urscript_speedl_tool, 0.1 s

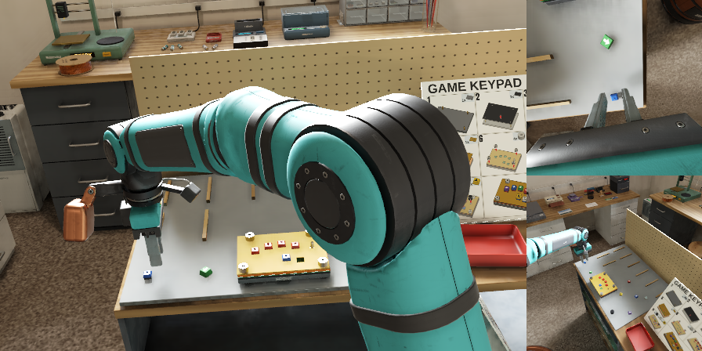R -237 607 815, 0 100 0, 12 0 -99, 27. Base. Camera 1412, -3 49 87, 100 6 0

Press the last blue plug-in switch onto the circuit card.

speedl(in_tool([-0.042, -0.010, 0.040, 0.00, -0.01, -0.03]), a=5)
rq_move(193)
set_base([0.000, 0.000, 0.00])
